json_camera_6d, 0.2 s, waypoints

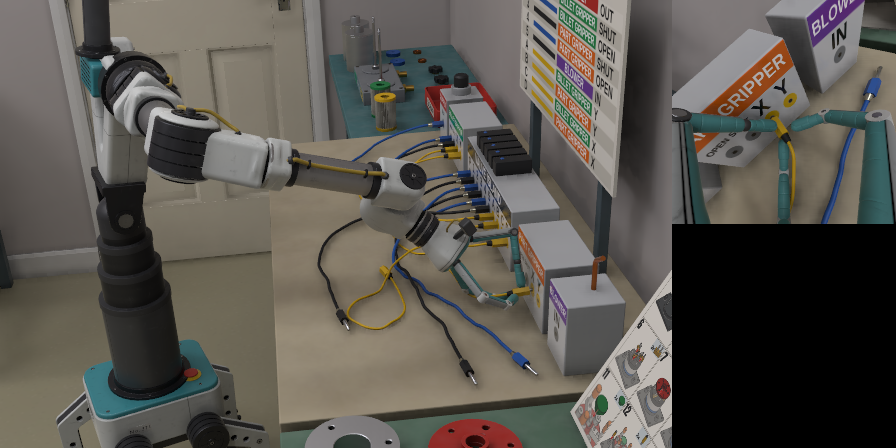R 324 131 1583, 82 57 7, -57 82 0, 21, tips 0 -17 168, 15 9 167, -15 8 167. Base. Camera 877, -6 -89 -45
{"arm": {"position": [0.324, 0.131, 1.583], "rotation": [0.057, 0.037, -0.998, -0.567, 0.824, -0.002], "gripper": 0.021, "thumb": [0.000, -0.017, 0.168], "index": [0.015, 0.009, 0.167], "middle": [-0.015, 0.008, 0.167]}, "base": [0.000, 0.000, 0.000]}

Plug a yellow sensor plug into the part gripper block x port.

{"arm": {"position": [0.324, 0.128, 1.583], "rotation": [0.056, 0.036, -0.998, -0.565, 0.825, -0.003], "gripper": 0.012, "thumb": [0.000, -0.012, 0.165], "index": [0.010, 0.006, 0.164], "middle": [-0.010, 0.005, 0.164]}, "base": [0.000, 0.000, 0.000]}
